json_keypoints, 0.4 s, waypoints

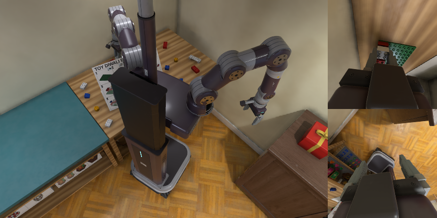R 286 -429 134, 0 0 -100, -67 -74 0, 94. L 314 584 52, -16 4 -99, -28 -96 0, 30. Base. Camera -508 -346 1148, 47 29 -83, 54 -84 0
{"right": {"points": [286.2, -429.5, 254.1, 324.7, -387.3, 134.2, 247.8, -471.5, 134.1]}, "left": {"points": [334.0, 578.9, 170.1, 307.2, 559.9, 51.9, 321.2, 608.4, 51.8]}, "base": [0.0, 0.0, 0.000]}

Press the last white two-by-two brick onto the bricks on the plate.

{"right": {"points": [286.0, -430.5, 253.7, 324.5, -388.3, 133.8, 247.6, -472.5, 133.7]}, "left": {"points": [333.7, 578.0, 160.3, 311.1, 573.6, 42.1, 316.7, 593.0, 42.1]}}
